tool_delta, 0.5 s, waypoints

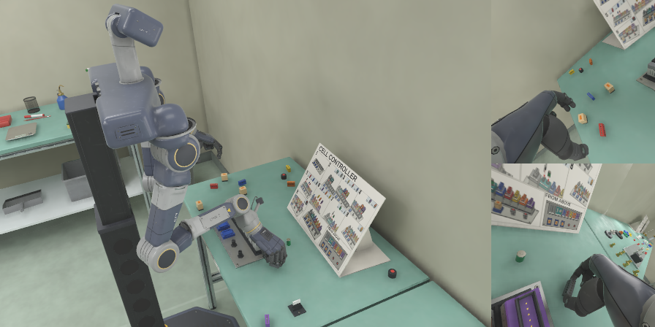R 6 963 1038, 0 100 0, 87 0 -50, 16, tips 15 25 124, 15 69 125, 6 44 69, -10 40 62, -21 40 56. L -242 835 1579, 0 100 0, -95 0 -30, 74, tips 15 -2 124, 24 -91 125, 6 -91 125, -10 -40 66, -21 -39 60. Base. Camera 986, -5 49 87, 100 9 0

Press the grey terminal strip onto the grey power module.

R500499489500500500485t502520495i503481495m500500495r500500497l500500497 L500500500500500500501t500501500i500500500m500500500r500500499l500500500
